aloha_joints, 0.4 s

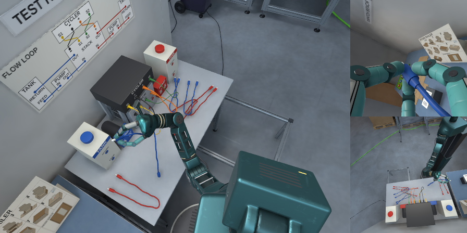R joints -40 29 101 118 -69 124, 250 453 1305, -64 76 -9, 6 -7 -100, 13, tips 0 -16 150, 12 7 150, -12 7 150. Torso joints 760. Base. Camera -14 101 2055, 47 19 -86, 26 -96 -6
[-0.701, 0.515, 1.755, 2.058, -1.198, 2.172, 0.09, 0.000, -0.016, 0.150, 0.012, 0.007, 0.150, -0.012, 0.007, 0.150, 0.760, 0.000, 0.000, 0.000]

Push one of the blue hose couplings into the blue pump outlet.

[-0.700, 0.518, 1.757, 2.055, -1.197, 2.176, 0.00, -0.002, -0.010, 0.147, -0.014, 0.001, 0.135, 0.018, 0.000, 0.130, 0.755, 0.000, 0.000, 0.000]
